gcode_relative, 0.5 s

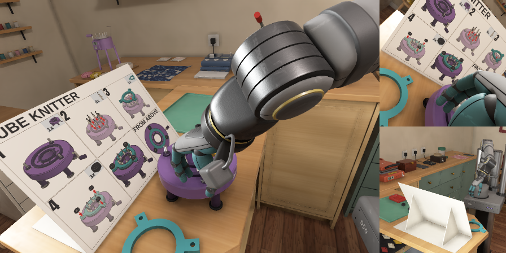R 505 63 173, 0 0 -100, 84 -55 0, 40, tips 13 13 104, 18 65 105, 3 66 105. Base. Camera 439 299 425, 23 -82 -52, -97 -20 -11

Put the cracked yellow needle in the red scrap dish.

G91 G1 X-11.7 Y-8.0 Z4.6 A-0.1 B-0.1 C11.2 S40.1
